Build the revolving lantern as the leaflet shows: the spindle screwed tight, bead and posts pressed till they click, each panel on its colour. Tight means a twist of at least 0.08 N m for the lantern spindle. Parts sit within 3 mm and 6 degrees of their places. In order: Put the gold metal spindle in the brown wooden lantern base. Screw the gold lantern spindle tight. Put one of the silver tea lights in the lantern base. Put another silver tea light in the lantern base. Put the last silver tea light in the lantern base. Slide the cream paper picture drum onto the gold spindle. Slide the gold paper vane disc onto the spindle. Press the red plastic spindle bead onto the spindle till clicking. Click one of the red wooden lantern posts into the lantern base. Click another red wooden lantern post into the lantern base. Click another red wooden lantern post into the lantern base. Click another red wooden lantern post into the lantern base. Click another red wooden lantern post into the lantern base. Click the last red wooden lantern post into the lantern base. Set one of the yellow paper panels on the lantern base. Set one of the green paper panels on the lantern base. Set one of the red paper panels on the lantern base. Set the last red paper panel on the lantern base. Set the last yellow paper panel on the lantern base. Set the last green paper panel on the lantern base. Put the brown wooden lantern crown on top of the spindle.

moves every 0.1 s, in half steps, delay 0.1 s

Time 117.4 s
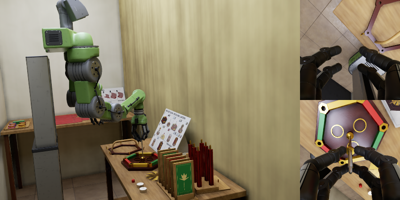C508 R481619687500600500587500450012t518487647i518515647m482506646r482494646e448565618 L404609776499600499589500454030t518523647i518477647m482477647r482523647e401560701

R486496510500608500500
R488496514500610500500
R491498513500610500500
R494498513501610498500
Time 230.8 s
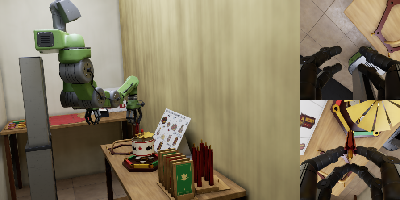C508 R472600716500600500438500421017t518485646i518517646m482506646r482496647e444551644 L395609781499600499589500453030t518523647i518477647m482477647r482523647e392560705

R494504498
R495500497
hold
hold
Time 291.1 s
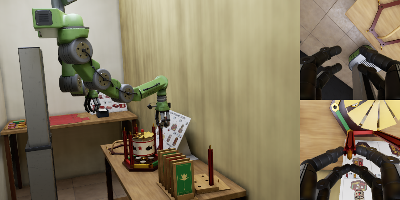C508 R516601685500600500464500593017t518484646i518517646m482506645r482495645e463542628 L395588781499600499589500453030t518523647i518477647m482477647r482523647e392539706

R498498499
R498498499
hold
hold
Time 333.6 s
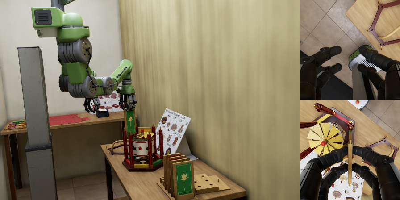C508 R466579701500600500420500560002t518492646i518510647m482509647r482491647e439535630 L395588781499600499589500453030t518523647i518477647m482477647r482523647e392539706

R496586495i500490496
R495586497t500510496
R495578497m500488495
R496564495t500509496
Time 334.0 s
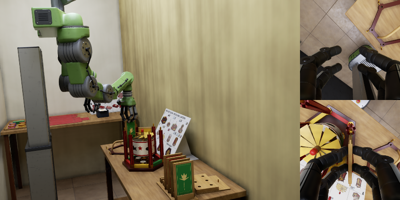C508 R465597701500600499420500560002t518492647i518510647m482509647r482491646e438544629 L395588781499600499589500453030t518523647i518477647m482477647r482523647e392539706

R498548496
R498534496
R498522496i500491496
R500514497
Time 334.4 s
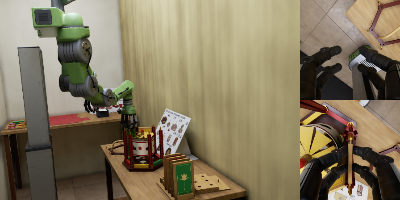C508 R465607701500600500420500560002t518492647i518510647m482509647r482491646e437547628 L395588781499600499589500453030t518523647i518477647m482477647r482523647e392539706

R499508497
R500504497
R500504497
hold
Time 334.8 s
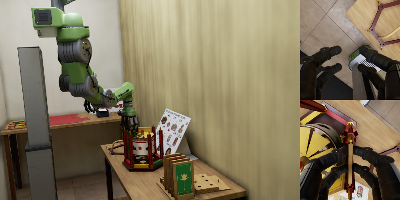C508 R465608701500600500420500560002t518492646i518511646m482509647r482491646e437547628 L395588781499600499589500453030t518523647i518477647m482477647r482523647e392539706

hold
Rt500504498i500495498m500494497r500504498
R501502496t500499500i500499500m500499500r500501500
Ri500501500m500501500r500499500
R499498497t500499500i500502500m500501500r500498500
R500480497t500498500i500502500m500502500r500497500
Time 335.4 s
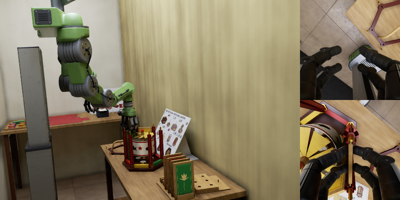C508 R465609701500600500420500560005t518491647i518512647m482511647r482490647e438547628 L395588781499600499589500453030t518523647i518477647m482477647r482523647e392539706

R502458497500502500500t500497500i500502500m500502500r500497500
R516450487500506500500t500491500i500508500m500508499r500492500
R533454470500510500500i500506500
R553460449500514500500i500504500m500505500r500495500
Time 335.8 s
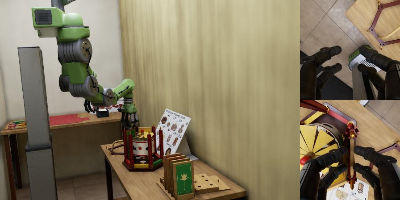C508 R468601699500600500422500562016t518485647i518517647m482515647r482484646e439545626 L395588781499600499589500453030t518523647i518477647m482477647r482523647e392539706

R564466430500516500500
R561476416500518500500
R556482410500518500500
R552488404498518499500
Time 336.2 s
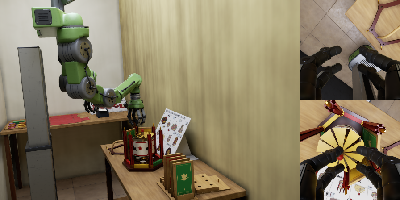C508 R481594684500600502430499572022t518481647i518519647m482519647r482481647e442547616 L395588781499600499589500453030t518523647i518477647m482477647r482523647e392539706

R549492402498516499500
R542496400498514499500
R536498399498514499500
R536504396498516499500
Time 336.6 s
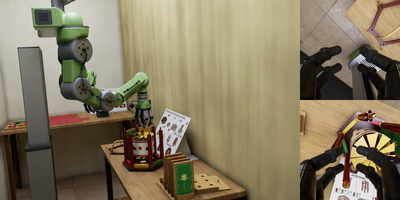C508 R491593664501600502439499579022t518481647i518519647m482519647r482481647e441549604 L395588781500600499589500453030t518523647i518477647m482477647r482523647e392539706

R539508395497514500500
R540510396497514500500
R543514396497514500500
R548516399498514499500
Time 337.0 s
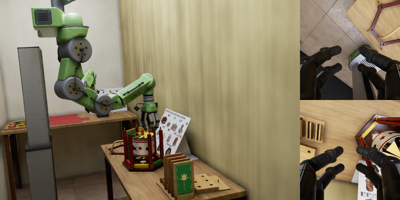C508 R500594642501600502448499585022t518481647i518519647m482519647r482481647e439551595 L395588781500600499589500453030t518523647i518477647m482477647r482523647e392539706

R550520401498514499500
R542524400497514500500
R534526402499514502500
R532526401498514499500
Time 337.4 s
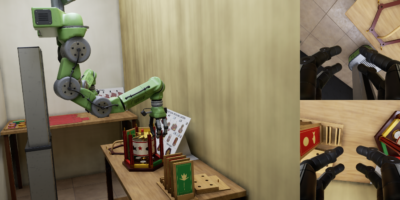C508 R510599622500600501457499590022t518481647i518519647m482519647r482481647e440553590 L395588781500600499589500453030t518523647i518477647m482477647r482523647e392539706

R534524402498512499500
R533524404498512499500
R529522413498512499500
R520522436497508500500
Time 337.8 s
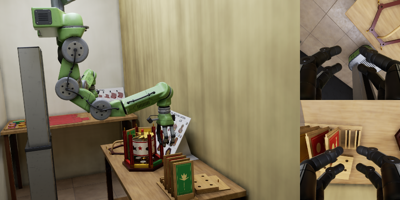C508 R517604601500600501465499594022t518481647i518519647m482519647r482481647e442554586 L395588781500600499589500453030t518523647i518477647m482477647r482523647e392539706

R510522461497504500500
R505516479498504499500
R501510488
R501504496
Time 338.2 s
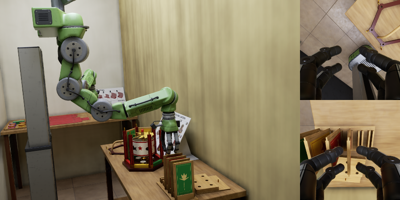C508 R520609594500600500469500595022t518481647i518519647m482519647r482481647e443555585 L395588781499600499589500453030t518523647i518477647m482477647r482523647e392539706

hold
hold
hold
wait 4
R497512498500502500500t500505500i500494500m500495500r500505500
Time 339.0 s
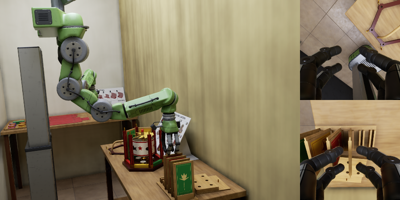C508 R520609593500600500469500595022t518481647i518519647m482519647r482481647e443555585 L395588781499600499589500453030t518523647i518477647m482477647r482523647e392539706

R497524498
R497528498500502500500t500505500i500494500m500494500r500505500
R498522496t500505500i500494500m500494500r500505500
R501514496t500505500i500494500m500494500r500505500
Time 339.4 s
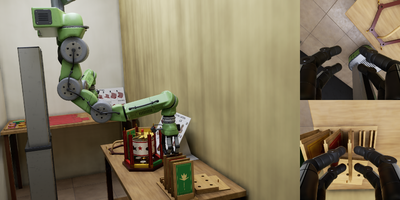C508 R519614593500600500470500596010t518487647i518513647m482514647r482486647e443557585 L395588781499600499589500453030t518523647i518477647m482477647r482523647e392539706

Rt500505500i500494500m500494500r500505500
R500500497t500501500i500497500m500494500r500505500
Rt500503499i500495498m500496498r500503499
Rt500508496i500488494m500489494r500511495
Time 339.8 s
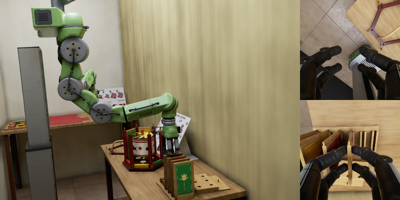C508 R520615593500600500470500596004t518489647i518510648m482509648r482489647e443557585 L395588781499600499589500453030t518523647i518477647m482477647r482523647e392539706

Rt500514493i500481490m500482490r500518490
Rt500515493i500480490m500480490r500520490
Ri500480490
R500490497
R500480497
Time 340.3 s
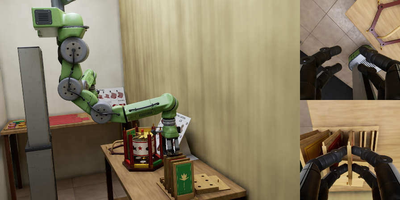C508 R520615593500600500470500596001t518491646i518508647m482508646r482491646e443557585 L395588781499600499589500453030t518523647i518477647m482477647r482523647e392539706

R498468499
R500460500
R500456500
R499462502
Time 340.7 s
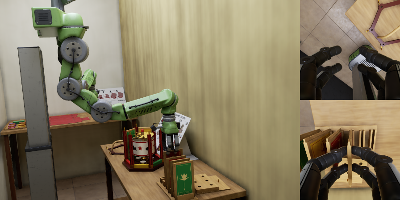C508 R520608593501600500470500596001t518491646i518508647m482508646r482491646e444555585 L395588781499600499589500453030t518523647i518477647m482477647r482523647e392539706

R499476502
R498492499
R500500497502500501500
hold
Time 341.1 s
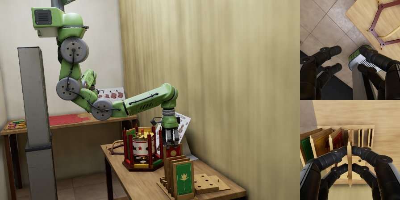C508 R520604594500600500470500596001t518491646i518508647m482508646r482491646e444553585 L395588781499600499589500453030t518523647i518477647m482477647r482523647e392539706

hold
R493486517500490500500
R487470540500478500500
R481456560500468500500
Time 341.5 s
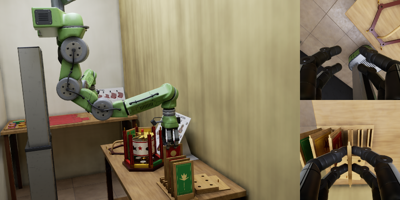C508 R519602596500600500466500594001t518491646i518508647m482508646r482491646e444552586 L395587781499600499589500453030t518523647i518477647m482477647r482523647e392539706

R474448572500462500500
R475442582500456500500
R477440586499454502500
R477440589500454503500
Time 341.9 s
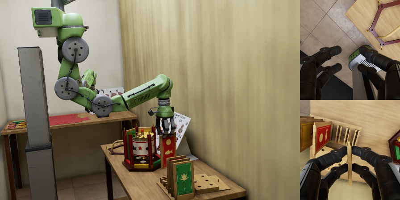C508 R514591612501600499440501580001t518491646i518508647m482508646r482491646e443547590 L395588781499600499589500453030t518523647i518477647m482477647r482523647e392539706

R479438593502456501500
R480440591502456501500e513448534
R482442590502454501500e514442536
R482444590502456501500e517446539
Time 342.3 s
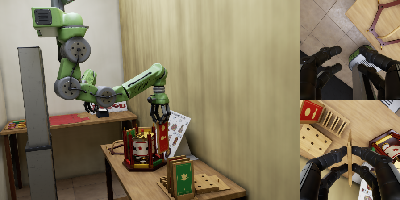C508 R510578633500600499417500555001t518491646i518508647m482508646r482491646e446536598 L395587781499600499589500453030t518523647i518477647m482477647r482523647e392539706

R482444592502456501500
R485446592500456500500
R488450591500456500500
R491454594503454499500
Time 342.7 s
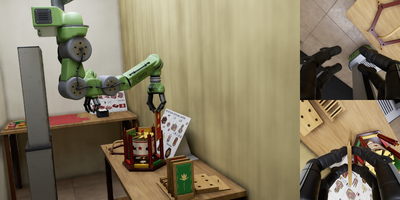C508 R506567653500600498403500525001t518491646i518508647m482508646r482491646e450525608 L395588781499600499589500453030t518523647i518477647m482477647r482523647e392539706

R496458597503454500500
R498462598503456499500
R499466599503458499500e525454566
R506474597504458501500
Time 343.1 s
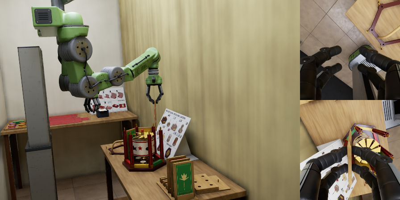C508 R505558674500600498400500492001t518491646i518508647m482508646r482491646e456515622 L395588781499600499589500453030t518523647i518477647m482477647r482523647e392539706

R510482590506460499500
R510496563504472498500
R508506535504484498500
R504508515504490498500
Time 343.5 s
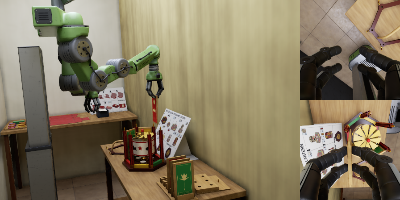C508 R507556692499600499405499467001t518491646i518508647m482508646r482491646e460510633 L395588781499600499589500453030t518523647i518477647m482477647r482523647e392539705

R504504505
R503502500503498500500
hold
R498500499
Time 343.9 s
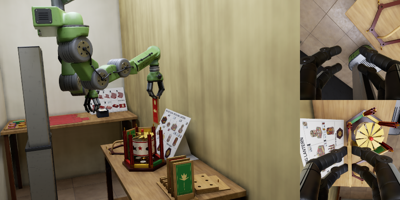C508 R508557693500600500407500464001t518491646i518508647m482508646r482491646e461510634 L395587781499600499589500453030t518523647i518477647m482477647r482523647e392539705

hold
hold
hold
L498498496
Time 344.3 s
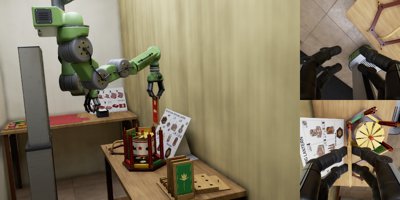C508 R508557694500600500407500464001t518491646i518508647m482508646r482491646e461511634 L395588781499600499589500453030t518523647i518477647m482477647r482523647e392539705

hold
R499498494
R499498494
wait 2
R501506496
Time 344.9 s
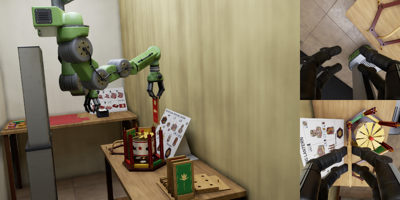C508 R508557693500600501407500464001t518491646i518508647m482508646r482491646e461511634 L395588781499600499589500453030t518523647i518477647m482477647r482523647e392539705

R503516495500498500500
R505522493
R502522494
R500520497
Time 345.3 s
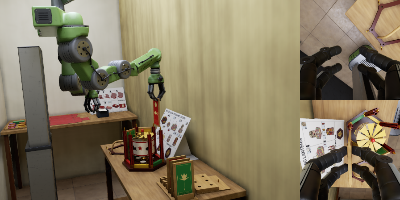C508 R509562693500600500407500463001t518491646i518508647m482508646r482491646e461513633 L395588781499600499589500453030t518523647i518477647m482477647r482523647e392539705

R500514497
R497510498
R495508497
R497508498
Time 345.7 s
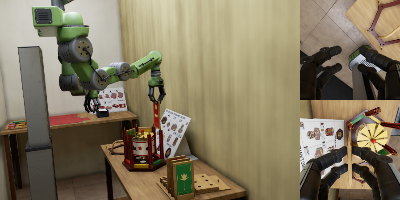C508 R509565693500600500407500463001t518491646i518508647m482508646r482491646e461515633 L395588781499600499589500453030t518523647i518477647m482477647r482523647e392539705

R497510498
R497514498498500499500
R498516496
R498516496
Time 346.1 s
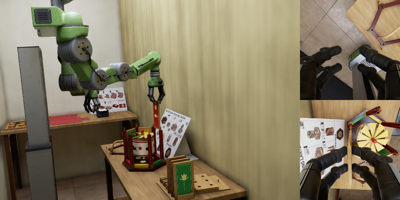C508 R508565694501600500407501463001t518491646i518508646m482508646r482491646e461515634 L395588781500600499589500454030t518523647i518477647m482477647r482523647e392539705

R499516494
hold
hold
R497508493
R497500493
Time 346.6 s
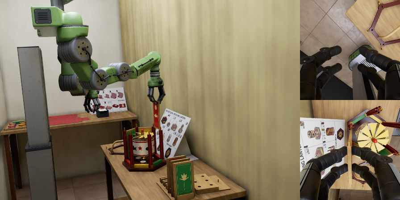C508 R509565694501600500407501463001t518491646i518508646m482508646r482491646e461515634 L395588781499600499589500453030t518523647i518477647m482477647r482523647e392539705

R499486494
R499472494
R496466495
R493472495
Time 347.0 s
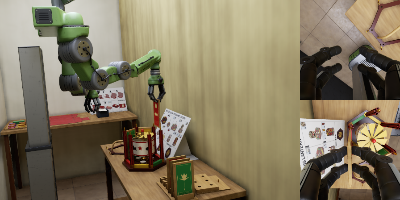C508 R509561693500600500407500463001t518491646i518508646m482508646r482491646e461513634 L395588781499600499589500453030t518523647i518477647m482477647r482523647e392539705

hold
R498494496
hold
hold
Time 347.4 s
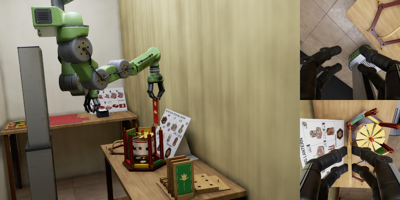C508 R508559693500600500407500463001t518491646i518508646m482508646r482491646e461512634 L395588781499600499589500453030t518523647i518477647m482477647r482523647e392539705

hold
hold
R498498499
R499500502
R499504502
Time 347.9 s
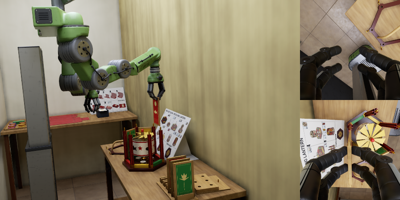C508 R509559693500600500407500463001t518491646i518508646m482508646r482491646e461511634 L395588781499600499589500453030t518523647i518477647m482477647r482523647e392539705

R498506499
R498514496
R498520496
R498520496
